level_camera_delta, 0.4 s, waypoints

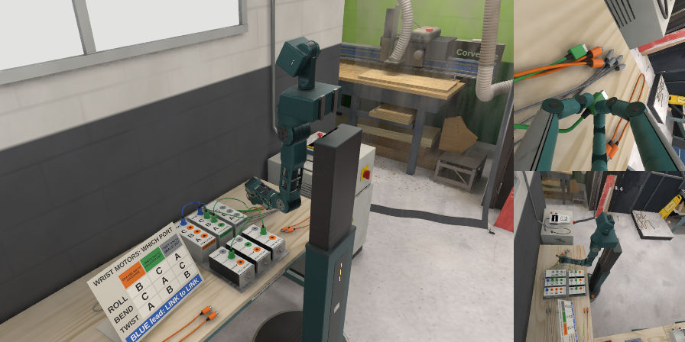R 43 1171 1771, 60 70 39, 78 -40 -49, 10, tips 0 -19 153, 1 1 145, -17 10 153. Base. Camera 1252, -1 48 88, 100 2 0

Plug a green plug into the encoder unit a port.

R493441519498468473490t500515493i500500500m518489490 B500500500
